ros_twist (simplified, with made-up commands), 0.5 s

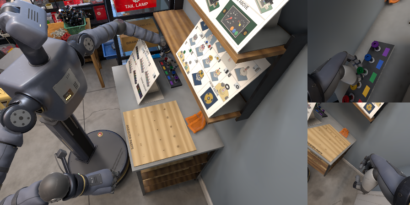R 442 -300 352, 0 0 -100, 76 65 0, 11, tips 17 28 107, 17 66 108, 6 43 74, -10 40 66, -21 39 60. L 451 651 70, -14 -1 -99, -98 -10 14, 19, tips 15 -31 124, 24 -65 125, 6 -65 125, -10 -41 57, -22 -41 52. Base. Camera 661 -401 1082, -19 55 -81, 95 31 -1

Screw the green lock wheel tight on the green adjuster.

right_twist: {linear: {x: 0.000, y: 0.000, z: 0.000}, angular: {x: 0.00, y: 0.00, z: 0.00}}
right_gripper: {position: 0.012}
right_thumb: {thumb_x: 0.000, thumb_y: 0.000, thumb_z: 0.000}
right_index: {index_x: 0.000, index_y: 0.000, index_z: 0.000}
right_middle: {middle_x: 0.000, middle_y: 0.000, middle_z: 0.000}
right_ring: {ring_x: 0.000, ring_y: 0.000, ring_z: 0.000}
right_little: {little_x: 0.000, little_y: 0.000, little_z: 0.000}
left_twist: {linear: {x: 0.000, y: -0.001, z: 0.000}, angular: {x: -0.01, y: 0.00, z: -1.44}}
left_gripper: {position: 0.005}
left_thumb: {thumb_x: -0.002, thumb_y: 0.007, thumb_z: 0.002}
left_index: {index_x: 0.000, index_y: -0.004, index_z: 0.001}
left_middle: {middle_x: 0.000, middle_y: -0.004, middle_z: 0.002}
left_ring: {ring_x: -0.002, ring_y: -0.002, ring_z: -0.001}
left_little: {little_x: 0.000, little_y: 0.000, little_z: 0.000}
cmd_vel: {linear: {x: 0.000, y: 0.000}, angular: {z: 0.000}}
